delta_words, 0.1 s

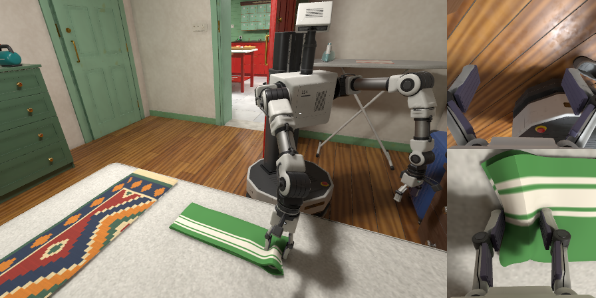R 145 587 489, -18 97 -15, -89 -9 45, 44. L 836 715 865, 0 100 0, -94 0 -33, 96. Camera 1122, -1 45 89, 100 3 0

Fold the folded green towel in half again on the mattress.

R left 1 down 6 away 1 tipaway 0 close 1 L right 0 tipaway 0
